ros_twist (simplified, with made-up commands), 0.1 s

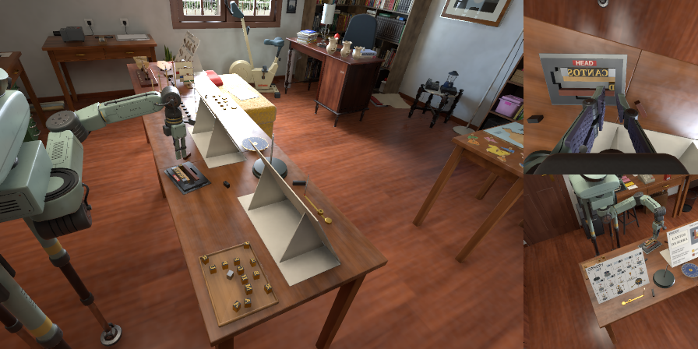R 592 347 94, 1 0 -100, -25 97 0, 19. Base. Camera 457 -680 746, 37 71 -60, 90 -42 6

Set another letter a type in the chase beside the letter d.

twist: {linear: {x: 0.009, y: -0.128, z: 0.046}, angular: {x: 0.01, y: -0.01, z: 0.46}}
gripper: {position: 0.019}
cmd_vel: {linear: {x: 0.000, y: 0.000}, angular: {z: 0.00}}
